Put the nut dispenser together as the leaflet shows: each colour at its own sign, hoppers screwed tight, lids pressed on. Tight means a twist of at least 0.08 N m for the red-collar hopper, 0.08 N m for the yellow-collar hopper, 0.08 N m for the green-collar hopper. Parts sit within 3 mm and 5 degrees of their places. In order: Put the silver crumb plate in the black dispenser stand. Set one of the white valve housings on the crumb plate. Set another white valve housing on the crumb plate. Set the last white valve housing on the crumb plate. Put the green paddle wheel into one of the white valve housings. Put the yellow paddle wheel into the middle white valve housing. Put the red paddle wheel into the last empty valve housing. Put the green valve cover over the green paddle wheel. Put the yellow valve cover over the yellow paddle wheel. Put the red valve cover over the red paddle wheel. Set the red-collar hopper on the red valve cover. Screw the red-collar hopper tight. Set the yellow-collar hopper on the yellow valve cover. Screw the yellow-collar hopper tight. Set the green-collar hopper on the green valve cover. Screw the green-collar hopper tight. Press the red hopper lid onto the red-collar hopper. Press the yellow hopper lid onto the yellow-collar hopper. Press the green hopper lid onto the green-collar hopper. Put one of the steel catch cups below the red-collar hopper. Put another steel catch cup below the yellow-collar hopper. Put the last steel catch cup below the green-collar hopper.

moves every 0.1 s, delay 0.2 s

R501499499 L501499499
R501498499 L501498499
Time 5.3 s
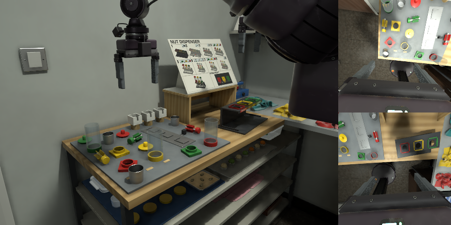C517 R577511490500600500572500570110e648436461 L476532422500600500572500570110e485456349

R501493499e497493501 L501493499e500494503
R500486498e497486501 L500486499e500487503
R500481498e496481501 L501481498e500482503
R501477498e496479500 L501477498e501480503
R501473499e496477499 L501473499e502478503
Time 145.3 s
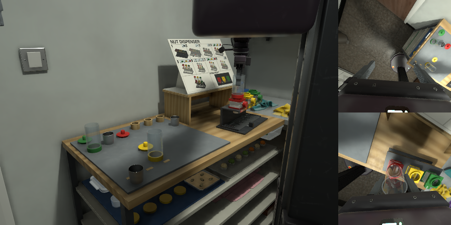C517 R576548517500600500541500591054e588415476 L408492360500600500532500595110e450416299

R500500498500553501500
R500499498500553501500
R500499498500552500514
R500500499500549500511
R500499499501539500500
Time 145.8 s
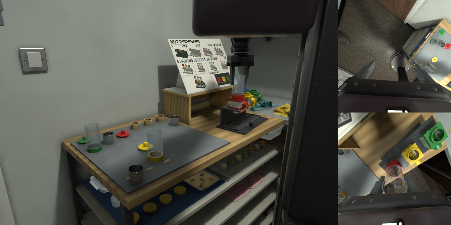C517 R576549517500600500599500513054e596420473 L408492360500600500533500595110e450416299

R500499499501508500500
R501500498500476501500
R501500498500458501500
R501499498500451500500
R500499498500449500500
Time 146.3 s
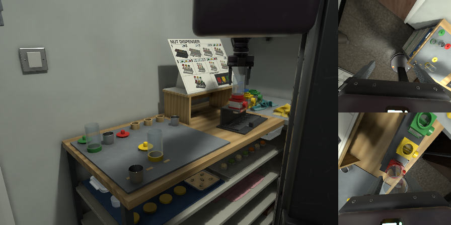C517 R576549517500600500600500496065e599422472 L408492360500600500532500595110e450416299

R500499499500448500500
R501499499500448500500
R501499498500449500500
R501499498501449500500
R500499499501448500500
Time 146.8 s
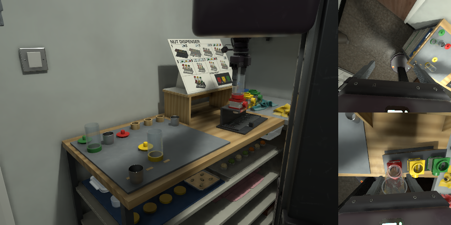C517 R576549517500600499559500581065e591417475 L408492360500600500532500595110e450416299

R500499500500448500500
R501499499500448500500
R501499499500448500500
R501499499500448500500
R501499499500449500500
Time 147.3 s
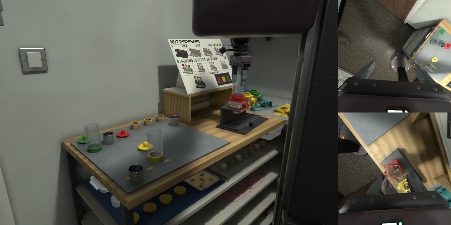C517 R576549517500600500464500593065e583413478 L408492360500600500532500595110e450416299

R501499499500449501500
R501499498500448501500
R501499499501449500486
R501499499501453500500
R501499499500460500500
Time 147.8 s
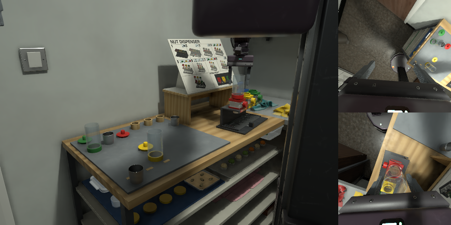C517 R576549517500600500402500521065e574411481 L408492360500600500532500595110e450416299

R501499499500476500500
hold
hold
R501499498500500500496
hold
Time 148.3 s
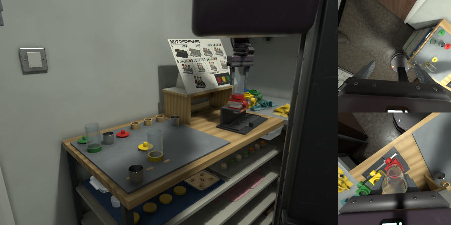C517 R576549517500600500404500474055e568410483 L408492360500600500532500595110e450416299

hold
hold
R500499499500517500500
R500499499500534500500
R501499498500544500500
R501499498501549500500
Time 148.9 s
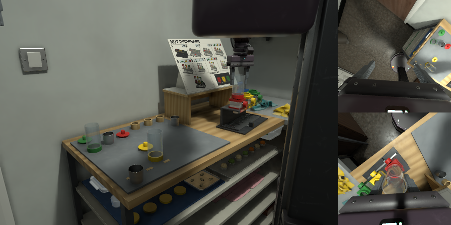C517 R576549517500600500401500483055e569410483 L408492360500600500532500595110e450416299

R501500499501551500500
R501500499500552500500
R500500500500552501500
R500500500500552500500
R500500500501552500500
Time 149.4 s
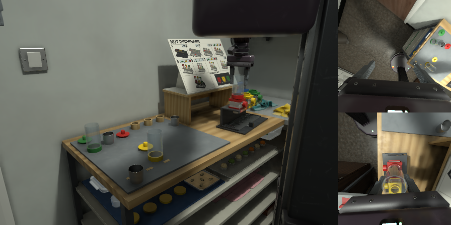C517 R577549517501600500427501568055e578412480 L408492360500600500532500595110e450416299

R500500499501551500500
R500500498500551501500
R500500499500552501500
R500500499501552500500
R500499498501551500500
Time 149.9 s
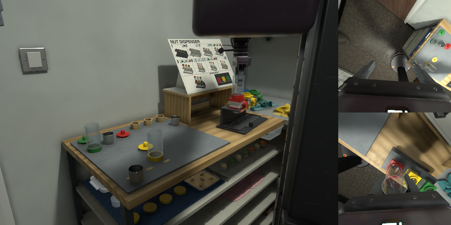C517 R576549517500600500517500599055e587415477 L408492360500600500532500595110e450416299

R500500498501551501500
R500500499500552501500
R500500499500552500500
R500500499500551500515
R501500499501547501510
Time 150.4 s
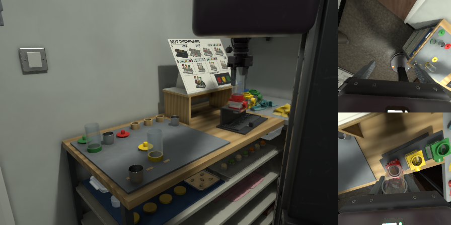C517 R576549517500600500592500540055e595419474 L408492360500600500532500595110e450416299

R501500499501538501500
R501500499500508500500
R501500499500476500500
R500499499500458500500
R500499498500450500500
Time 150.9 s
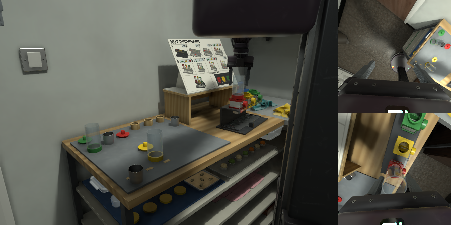C517 R576549517500600500597500474065e599423472 L408492360500600500532500595110e450416299

R500499498500448500500
R501499499500448500500
R501499499500448500500
R501499498500448501500
R501499498500448501500
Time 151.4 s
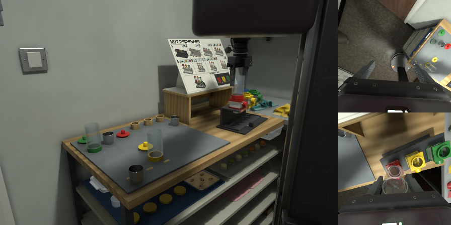C517 R576549517500600499580500561065e592418475 L408492360500600500532500595110e450416299

R501499499501449500500
R500499499501449500500
R500499498500448500500
R501499498500448500500
R501499499500448500500
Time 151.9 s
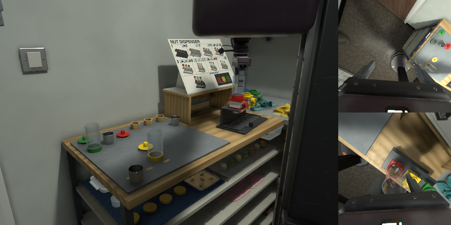C517 R576549517500600500493500600065e584414478 L408492360500600500532500595110e450416299

R501499499500448500500
R501499499501449500500
R501500499501449500500
R501499499500449500487
R500499499500453500500
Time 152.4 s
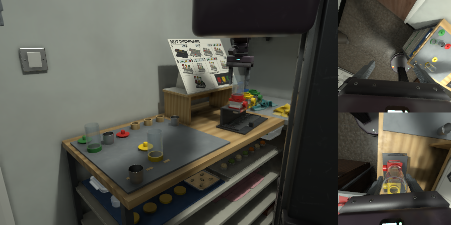C517 R576549517500600500413500549065e576411481 L408492360500600500532500595110e450416299

R501499499500460500500
R501499498500476501500
R501499498500494501500
R501499499500515500500
R501499499500533500500
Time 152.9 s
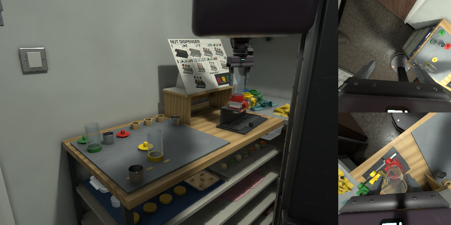C517 R576549517500600500403500475056e568411483 L408492360500600500532500595110e450416299

R500499499500544500500
R500499499500549500495
R501499499500551500500
R501499499501552500500
R501499498501552500500
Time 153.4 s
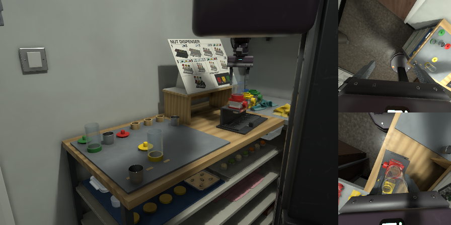C517 R576549517500600500406500535055e574411482 L408492360500600500532500595110e450416299

R500499498500552500500
R500499498500552500500
R500500499500552500500
R501500499500552500500
R501499499500552500500
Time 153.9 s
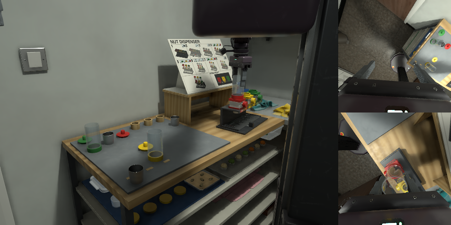C517 R576550517500600500478500598055e583414478 L408492360500600500532500595110e450416299

R501499499500552500500
R501500499500552500500
R501500498500552500500
R500499498500551500500
R501499499500547501500
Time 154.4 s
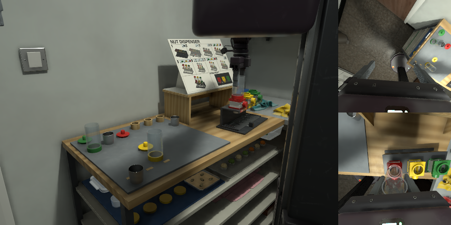C517 R576550517500600500570500571055e591418476 L408492360500600500532500595110e450416299

R501499498501542501500
R500499498501537500500
R501499498500533500500
R501500499500528500500
R501500499500523500500
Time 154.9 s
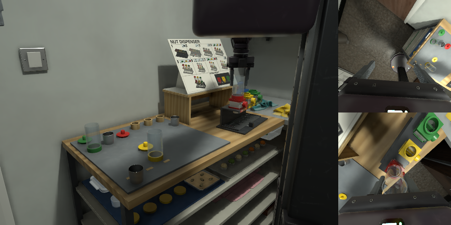C517 R576550517500600500600500496054e598422473 L408492360500600500533500595110e450416299

R501500499500514500500
hold
hold
R501500499500502500515
hold
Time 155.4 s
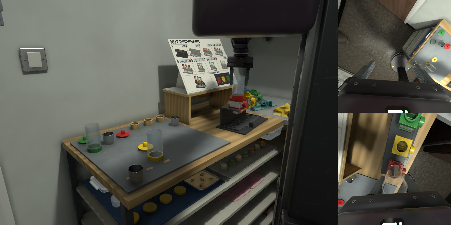C517 R576550517500600500594500465055e600424472 L408492360500600500532500595110e450416299

hold
hold
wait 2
R500497499501499500500
R500487498501491500500
R500476497500481500500
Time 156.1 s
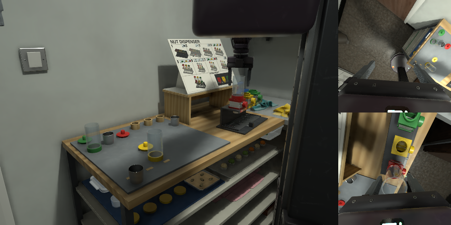C517 R577550517500600500593500464070e600424472 L408492361500600500533500595110e450416299

R498468495500473500500
R493464491500469500500
R479470480500473500500
R464481469500478500506
R455494462499480500500
